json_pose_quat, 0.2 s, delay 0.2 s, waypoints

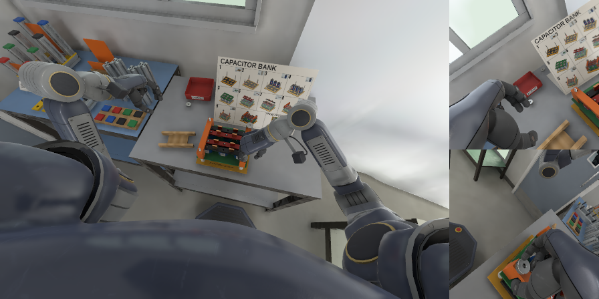R 332 -29 149, 0 -1 -100, -33 94 -1, 23, tips 15 20 124, 15 71 125, 7 44 74, -10 40 66, -21 39 59. L 402 322 280, 13 -17 -98, -98 10 -15, 40, tips 15 -19 124, 24 -74 126, 6 -74 126, -10 -40 66, -22 -39 59. Base. Head 12 63. Camera 94 14 660, 44 9 -89, 21 -98 0
{"right": {"position": [0.332, -0.029, 0.149], "rotation": [0.001, 0.166, -0.986, 0.005], "gripper": 0.023, "thumb": [0.015, 0.020, 0.124], "index": [0.015, 0.071, 0.125], "middle": [0.007, 0.044, 0.074], "ring": [-0.010, 0.040, 0.066], "little": [-0.021, 0.039, 0.059]}, "left": {"position": [0.402, 0.322, 0.280], "rotation": [0.006, 0.663, -0.741, 0.106], "gripper": 0.040, "thumb": [0.015, -0.019, 0.124], "index": [0.024, -0.074, 0.126], "middle": [0.006, -0.074, 0.126], "ring": [-0.010, -0.040, 0.066], "little": [-0.022, -0.039, 0.059]}, "base": [0.000, 0.000, 0.000], "head": [0.208, 1.101]}

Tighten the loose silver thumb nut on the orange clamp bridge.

{"right": {"position": [0.341, -0.014, 0.150], "rotation": [0.002, 0.230, -0.973, 0.003], "thumb": [0.014, 0.021, 0.124], "index": [0.015, 0.073, 0.125], "middle": [0.006, 0.044, 0.074], "ring": [-0.010, 0.041, 0.065], "little": [-0.022, 0.039, 0.058]}, "left": {"rotation": [0.005, 0.661, -0.743, 0.107], "gripper": 0.041, "index": [0.025, -0.075, 0.126], "ring": [-0.010, -0.041, 0.065], "little": [-0.021, -0.039, 0.058]}, "base": [0.000, 0.000, -0.001], "head": [0.206, 1.100]}
